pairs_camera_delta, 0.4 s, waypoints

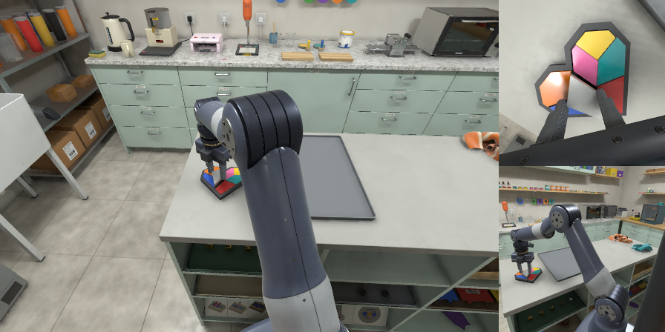R -106 21 786, 0 74 67, 82 38 -42, 42. Base. Head -20 42. Camera 590, 0 -74 -67

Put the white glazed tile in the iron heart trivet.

position x=+0 y=+2 z=+3 rotation rx=+0.0 ry=+0.0 rz=+0.0 grip=-10 | base forward=+0 left=+0 turn_left=+0.0 | head pan=-0.1 tilt=+0.0
